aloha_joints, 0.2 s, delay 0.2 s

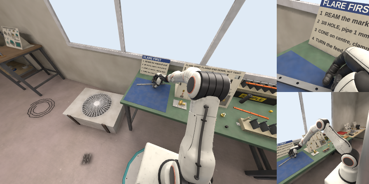R joints -9 38 91 61 39 -68, 724 284 4, -15 48 -86, 93 36 3, 15, tips 24 41 155, 24 92 157, 9 62 106, -14 57 93, -30 56 84. Torso joints 384. Base. Head 20 48. Camera 16 184 668, 63 23 -75, 34 -94 0
[-0.162, 0.672, 1.589, 1.069, 0.674, -1.193, 0.11, 0.024, 0.041, 0.155, 0.024, 0.092, 0.157, 0.009, 0.062, 0.106, -0.014, 0.057, 0.093, -0.030, 0.056, 0.084, 0.384, 0.000, 0.000, 0.000, 0.347, 0.839]

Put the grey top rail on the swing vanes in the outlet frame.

[-0.161, 0.678, 1.590, 1.082, 0.670, -1.204, 0.05, 0.024, 0.046, 0.154, 0.025, 0.086, 0.156, 0.009, 0.062, 0.106, -0.014, 0.057, 0.094, -0.030, 0.056, 0.085, 0.384, 0.000, 0.000, 0.000, 0.344, 0.839]
